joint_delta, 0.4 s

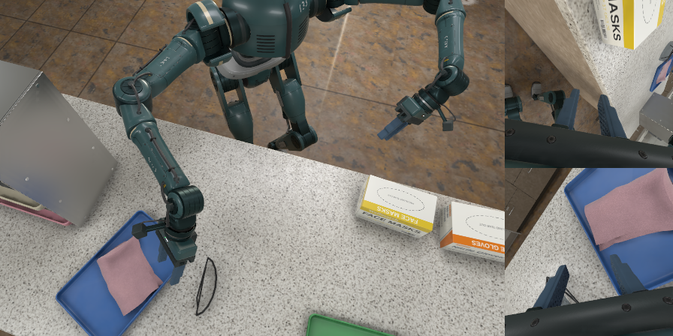R joints 110 57 -115 66 68 -72 -82, 589 -575 89, 31 -51 -80, -95 -15 -27, 63. L joints 106 42 -108 83 -41 61 27, 529 113 95, -1 -66 -75, -1 -75 66, 29. Torso joints 341. Camera 806 -447 891, -40 19 -89, 46 89 -1

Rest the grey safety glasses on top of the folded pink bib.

R477466553443537489815500 L500500500500500501500500
